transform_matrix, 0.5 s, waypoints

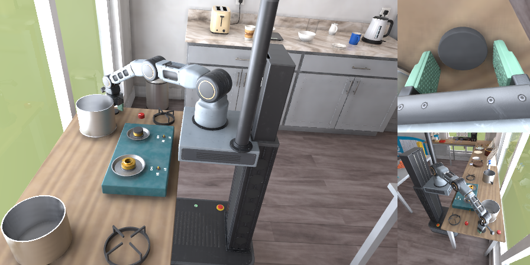R 578 -331 14, 0 0 -100, -51 -86 0, 74. Base. Camera 128 1081 892, -2 -82 -57, -100 -3 8
matrix: 0.859 -0.512 0.003 0.578 -0.512 -0.859 0.001 -0.331 0.002 -0.002 -1.000 0.014; gripper: 0.074
base: 0.000 0.000 0.000

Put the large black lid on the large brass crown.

matrix: 0.861 -0.509 0.003 0.578 -0.509 -0.861 0.001 -0.331 0.002 -0.002 -1.000 0.014; gripper: 0.046
